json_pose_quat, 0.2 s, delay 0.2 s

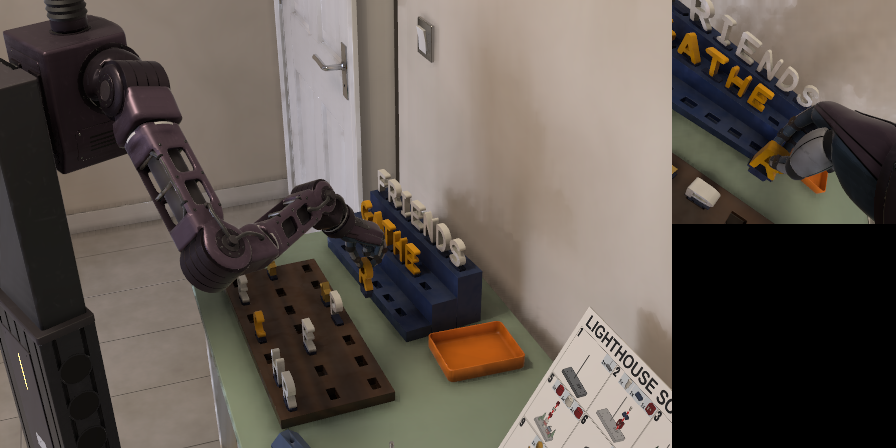R 404 -327 168, 8 8 -99, 95 -32 5, 8, tips 13 30 104, 20 51 105, 5 50 105, -9 35 47, -18 35 43. Base. Camera -541 -1447 1063, 54 69 -48, 77 -64 -4
{"arm": {"position": [0.404, -0.327, 0.168], "rotation": [0.011, -0.809, -0.584, -0.056], "gripper": 0.008, "thumb": [0.013, 0.030, 0.104], "index": [0.020, 0.051, 0.105], "middle": [0.005, 0.050, 0.105], "ring": [-0.009, 0.035, 0.047], "little": [-0.018, 0.035, 0.043]}, "base": [0.000, 0.000, 0.000]}

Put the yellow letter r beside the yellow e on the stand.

{"arm": {"position": [0.486, -0.344, 0.167], "rotation": [0.007, -0.805, -0.590, -0.058], "gripper": 0.000, "thumb": [0.014, 0.051, 0.095], "index": [0.018, 0.041, 0.101], "middle": [0.005, 0.040, 0.100], "ring": [-0.009, 0.036, 0.047]}}
